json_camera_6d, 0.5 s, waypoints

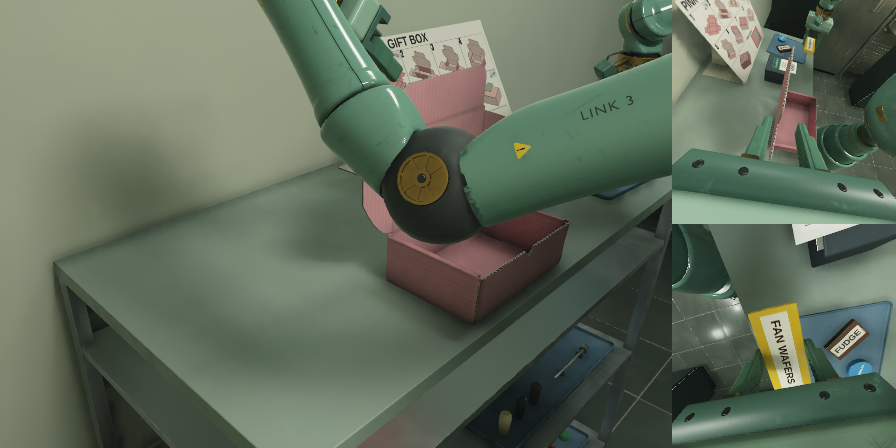R 518 -157 1093, -1 89 46, -67 -35 65, 54. L 51 -189 721, 56 35 75, 69 30 -65, 33. Base. Camera 1290, 1 -89 -45
{"right": {"position": [0.518, -0.157, 1.093], "rotation": [-0.740, 0.302, -0.601, -0.672, -0.346, 0.655], "gripper": 0.054}, "left": {"position": [0.051, -0.189, 0.721], "rotation": [0.454, -0.888, 0.072, 0.694, 0.302, -0.654], "gripper": 0.033}, "base": [0.000, 0.000, 0.000]}

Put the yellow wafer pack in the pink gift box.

{"right": {"position": [0.390, -0.104, 0.965], "rotation": [-0.726, 0.309, -0.614, -0.688, -0.334, 0.645], "gripper": 0.049}, "left": {"position": [0.051, -0.189, 0.721], "rotation": [0.454, -0.888, 0.072, 0.694, 0.302, -0.654], "gripper": 0.033}, "base": [0.000, 0.000, 0.000]}
